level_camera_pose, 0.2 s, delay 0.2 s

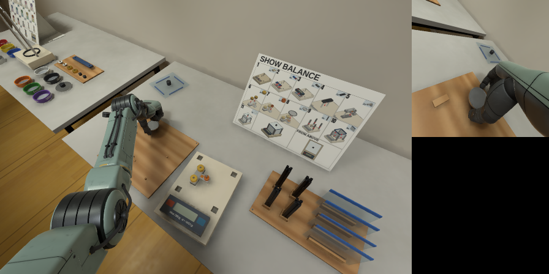R -252 637 562, 0 100 2, 14 -2 99, 41, tips 20 15 149, 20 98 150, 8 53 89, -13 48 80. Base. Camera 661, -2 79 61, 100 3 0
R437659391500600502514498599041t500500500i500500500m500500500r500500500 B500500500

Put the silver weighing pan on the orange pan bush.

R437659391500600502514498599031t500507500i500492500
